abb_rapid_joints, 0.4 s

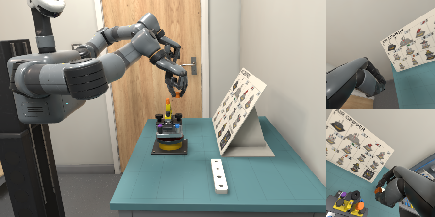R joints 80 55 -62 124 60 -99 93, 541 -49 235, -1 0 -100, 98 -20 0, 0, tips 17 35 123, 25 59 124, 6 45 64, -14 43 57. L joints 89 104 -69 134 80 -80 73, 513 294 303, 0 0 -100, -94 -34 0, 0, tips 14 -39 123, 24 -48 124, 6 -44 69, -13 -41 61. Torso joints 632. Base. Camera 584 -1019 467, -10 95 -28, 99 8 -6
T_ROB_R: MoveAbsJ [80.0,54.6,-62.3,124.0,60.0,-98.7,92.7], vmax, fine, tool0;
T_ROB_R: g_MoveTo 0.4;
T_ROB_R: Set_thumb [16.9,35.1,122.9];
T_ROB_R: Set_index [24.6,58.9,124.1];
T_ROB_R: Set_middle [5.6,45.1,63.7];
T_ROB_R: Set_ring [-13.6,43.1,56.7];
T_ROB_L: MoveAbsJ [89.3,104.1,-68.5,134.1,80.5,-79.6,73.3], vmax, fine, tool0;
T_ROB_L: g_MoveTo 0.0;
T_ROB_L: Set_thumb [13.7,-39.0,122.5];
T_ROB_L: Set_index [23.6,-48.1,124.1];
T_ROB_L: Set_middle [5.6,-43.8,69.1];
T_ROB_L: Set_ring [-13.3,-40.9,61.2];
Set_torso [631.5];
Set_base [0.0,0.0,0.0];

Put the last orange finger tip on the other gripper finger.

T_ROB_R: MoveAbsJ [86.5,48.6,-65.8,126.2,63.6,-102.1,101.7], vmax, fine, tool0;
T_ROB_R: g_MoveTo 0.2;
T_ROB_R: Set_thumb [22.9,54.5,115.6];
T_ROB_R: Set_index [22.7,40.2,115.7];
T_ROB_R: Set_ring [-13.5,43.2,56.7];
T_ROB_L: MoveAbsJ [89.3,103.8,-68.5,133.9,80.4,-79.7,73.3], vmax, fine, tool0;
T_ROB_L: Set_thumb [15.3,-41.4,122.4];
T_ROB_L: Set_index [23.6,-51.1,124.0];
T_ROB_L: Set_middle [5.6,-43.8,69.9];
T_ROB_L: Set_ring [-13.2,-40.9,61.9];
